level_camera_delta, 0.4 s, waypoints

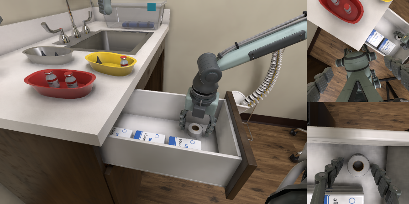R 144 395 375, 7 98 16, 93 0 -37, 70. L -125 35 230, 0 100 0, 84 0 55, 116. Camera 1104, 0 60 80, 100 0 0

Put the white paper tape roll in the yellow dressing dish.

R500500500500500500473
